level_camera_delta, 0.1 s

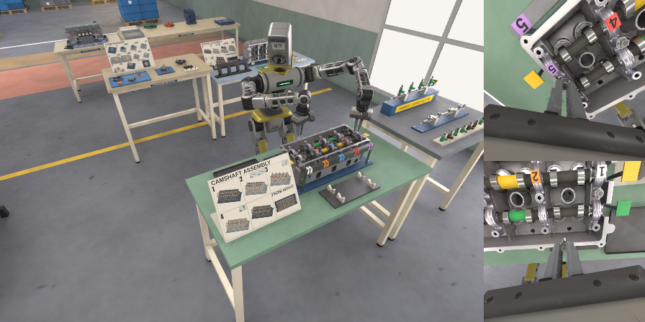R 293 804 1248, -1 100 1, -80 0 -59, 9. L 647 848 1349, 0 100 -1, -92 1 39, 9. Base. Camera 1042, -2 62 78, 100 3 0

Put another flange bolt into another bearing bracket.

R544502469499497499491 L500505500500501500491 B500500500
